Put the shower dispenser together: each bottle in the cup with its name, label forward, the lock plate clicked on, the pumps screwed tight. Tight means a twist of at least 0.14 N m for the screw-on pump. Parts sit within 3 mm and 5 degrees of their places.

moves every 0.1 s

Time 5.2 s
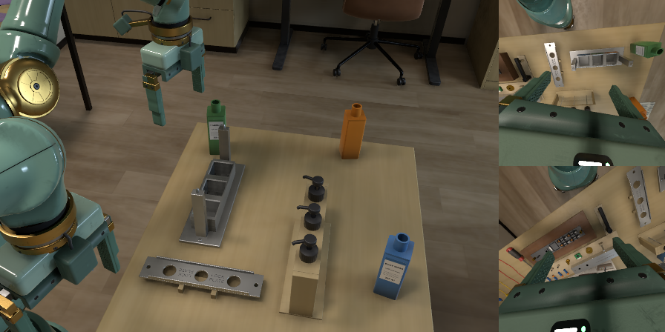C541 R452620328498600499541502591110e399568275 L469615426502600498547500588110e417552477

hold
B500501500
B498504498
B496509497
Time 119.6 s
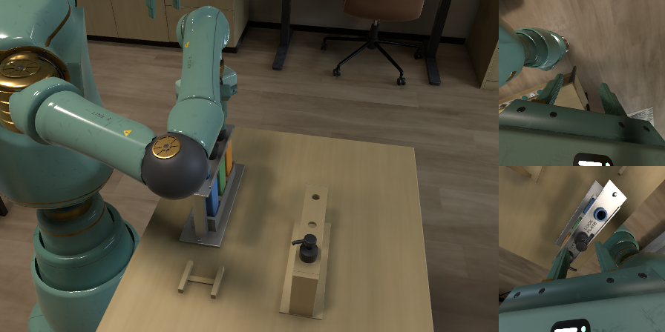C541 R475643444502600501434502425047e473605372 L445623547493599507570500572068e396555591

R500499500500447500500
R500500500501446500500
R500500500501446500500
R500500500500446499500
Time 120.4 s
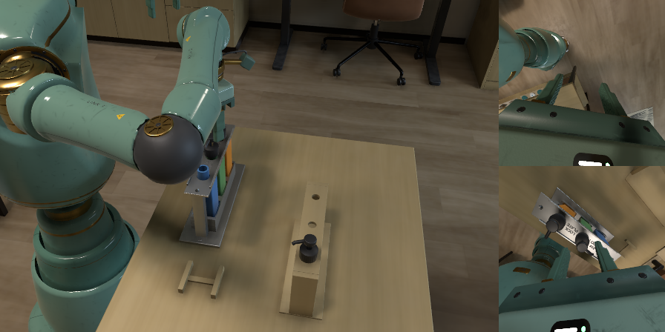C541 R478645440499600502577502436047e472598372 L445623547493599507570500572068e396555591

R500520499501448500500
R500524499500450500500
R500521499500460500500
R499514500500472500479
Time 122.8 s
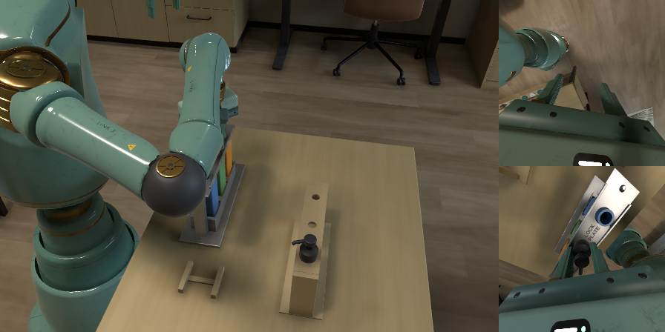C541 R475656445502600501416502445031e472615372 L445623547493599507570500572068e396555591

R500502500500555500500
R500502500500552500500
R500502500500541500500
R500501500500530500500
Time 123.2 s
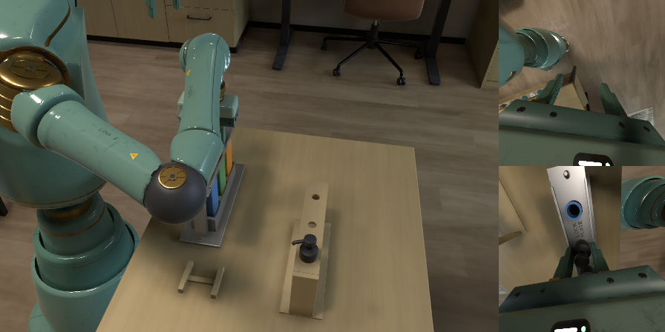C541 R477656446502600499400502507031e472620373 L445623547493599507570500572068e396555591

R500501500500516500500
hold
R500501500500502500500
hold
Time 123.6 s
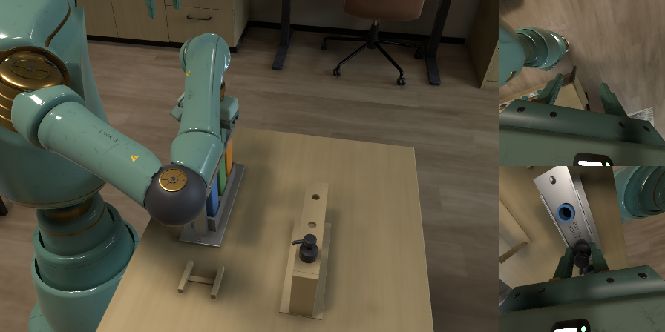C541 R478656446502600499404502526031e471621373 L445623547493599507570500572068e396555591

R500501500500501500516
hold
hold
hold
R500498500500499500500
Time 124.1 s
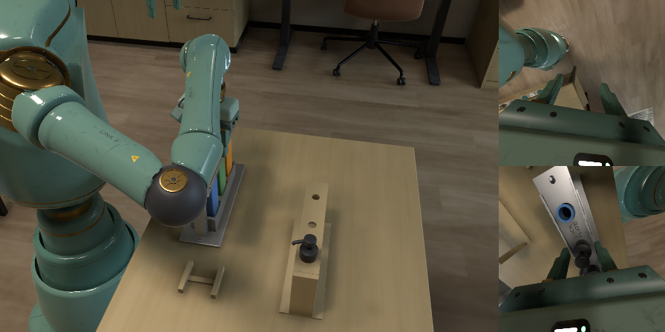C541 R478656447502600499404502527047e471621373 L445623547493599507570500572068e396555591

R500490500500493500500
R500481500500484500500
R499473500500474500500
R499472500500467500500
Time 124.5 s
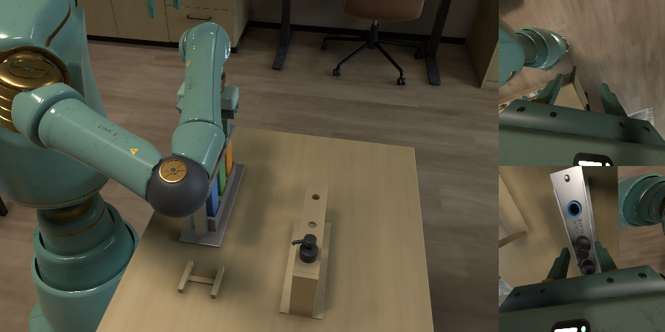C541 R477651446502600499401502511047e473615374 L445623547493599507570500572068e396555591

R499480500500458500500
R499491500500451500500
R500497499500446500500
R500499499500445500500
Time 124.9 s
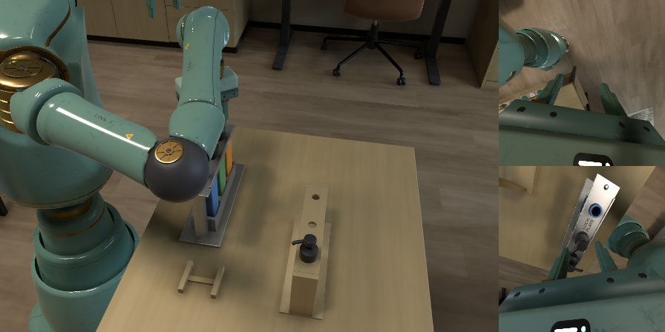C541 R475644445502600500414502448047e473608373 L445623547493599507570500572068e396555591

R500499499500444500500
R500499500500443500500
R500499500501444500500
R500500500501444500500
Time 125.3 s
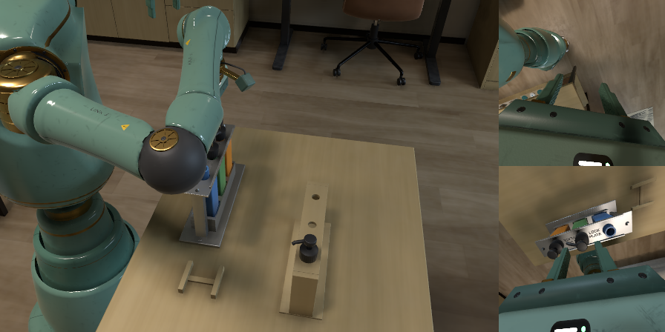C541 R475644442501600502481502402047e472603372 L445623547493599507570500572068e396555591

R500500499500444500500
R500499500500445499500
R499499500501444500500
R499500500500444500500
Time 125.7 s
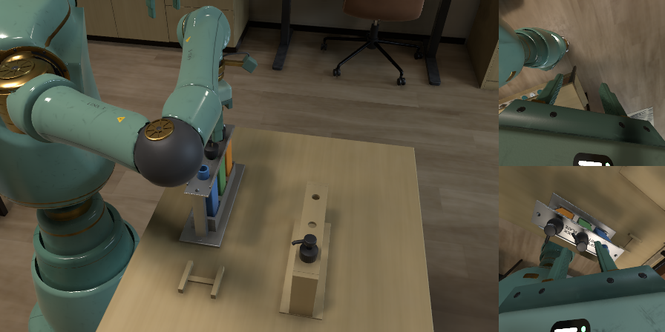C541 R477644440499600503567503426047e472599371 L445623547493599507570500572068e396555591

R499500500500444500500
R499500500501444500500
R500500500501443500500
R500500500500443499500
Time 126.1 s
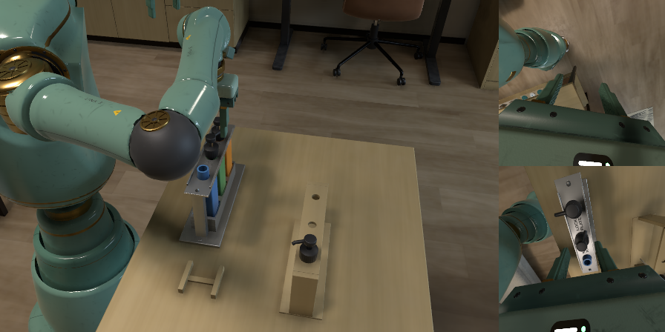C541 R480644440497600501600503499047e471595371 L445623547493599507570500572068e396555591

R500499500500443499500
R499499500500444500500
R499499500500444500500
R500500499500444500500
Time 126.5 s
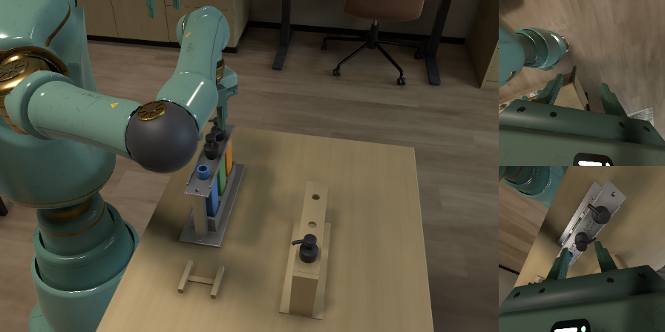C541 R482644442498600499568502573047e471592371 L445623547493599507570500572068e396555591

R500500499500444500500
R500500500500444500500
R500502500500447500500
R500506500500451500500
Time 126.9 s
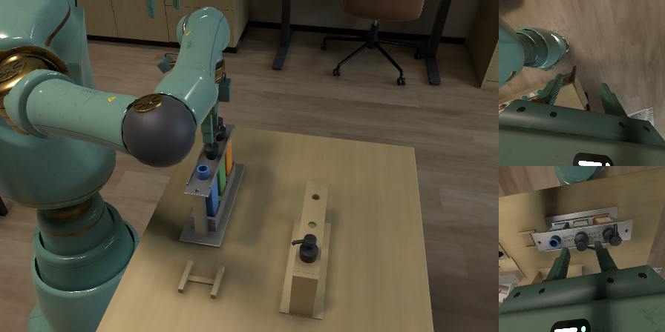C541 R482644445499600498494502600047e470589371 L445623547493599507570500572068e396555591

R499515500500459500500
R498523500500468500500
R499524500500476500500
R499520500500483500479
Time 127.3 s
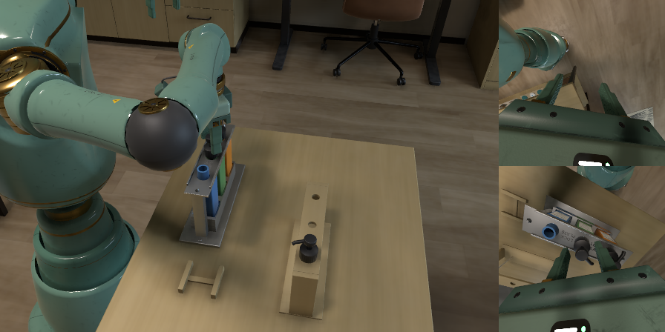C541 R480651446500600498449502586047e471592371 L445623547493599507570500572068e396555591

R499511500500491500500
hold
R500501500
R500501500500503500500
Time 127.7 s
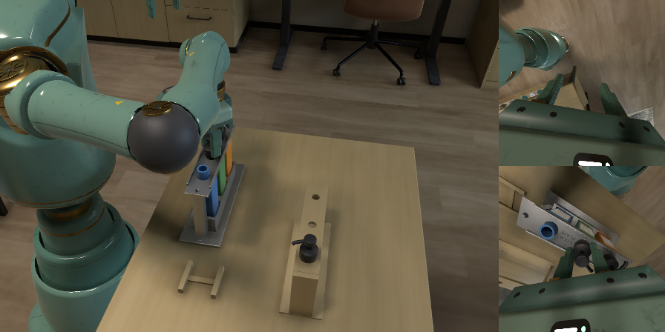C541 R480655446500600498439502579031e471593371 L445623547493599507570500572068e396555591

R500501500500514500494
R500502499500527500500
R500502499500541500500
R500503500500552500500
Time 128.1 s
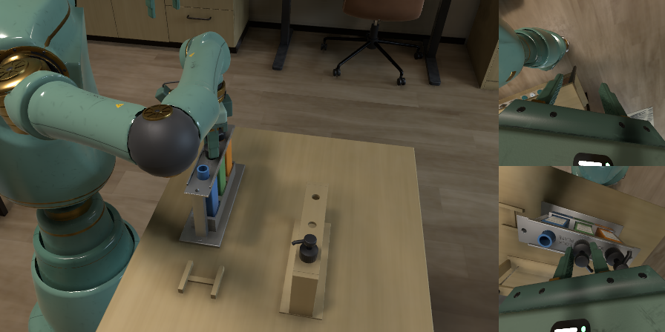C541 R481655445499600498470502595031e471594371 L444623547493599507570500572068e396555591

R500503500500557500500
R500503500500558500500
R500503500500558500500
R500503499500558500500e500507499
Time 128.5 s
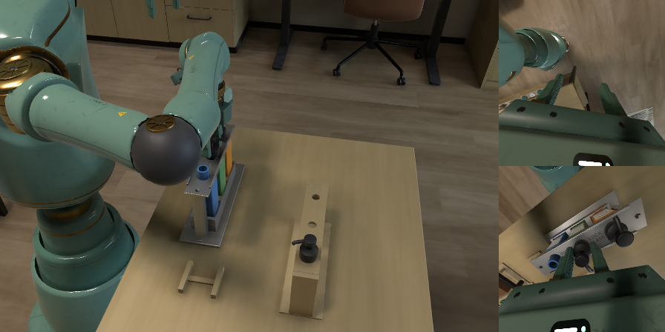C541 R482655443498600499550502586031e471598371 L444623547493599507570500572068e396555591

R500503499500558500500
R500503499500558501500
R500503499500558501500
R500503499500559501500
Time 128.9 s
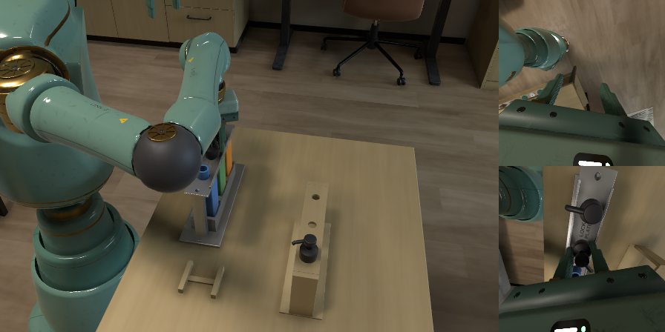C541 R481655440498600501598502521031e471601370 L444623547493599507570500572068e396555591

R499503499500559501500
R499503499499558501500
R499503500499558501500
R500503500500558501500
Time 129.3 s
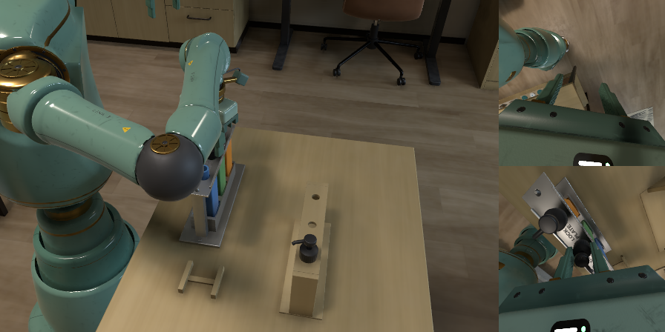C541 R478656439499600502581502442031e472606371 L445623547493599507570500572068e396555591

R500503500500559500500
R499503500500558500500
R499503500500558501500
R500503500500558501500
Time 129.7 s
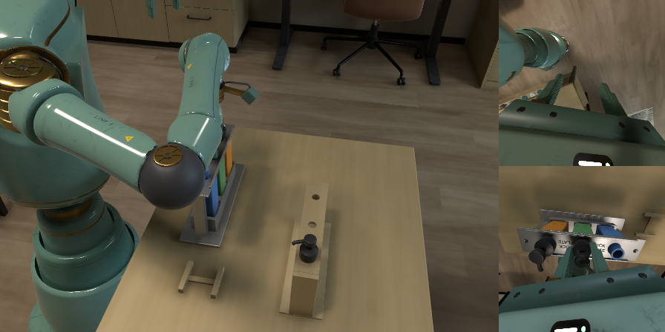C541 R476656441501600503511502401031e472610371 L445623547493599507570500572068e396555591

R500503499500558501500
R499503499500555500500
R500503500500544500500
R500503500500532500500
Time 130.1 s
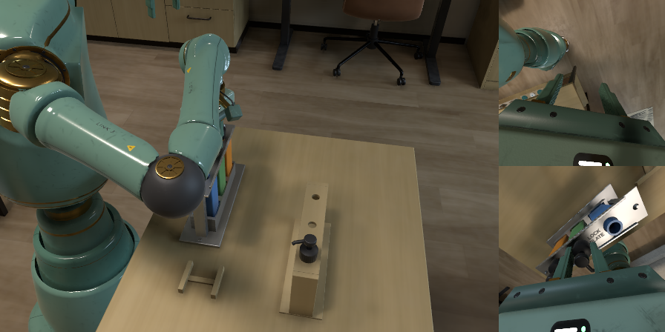C541 R475656443502600501441502419031e472615372 L445623547493599507570500572068e396555591

R500502500500518500500
hold
hold
R500501500500502500516
